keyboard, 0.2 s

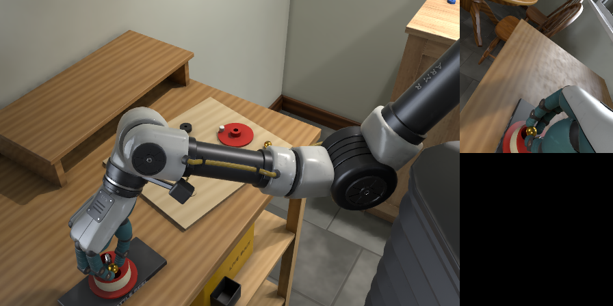R -182 656 445, 0 100 0, -69 0 -73, 8, tips 15 35 124, 24 59 126, 6 57 125, -10 43 56, -22 42 51. Camera 1548, 0 68 73, 100 -1 0

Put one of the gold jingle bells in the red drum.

> a1 f3 s1 x8
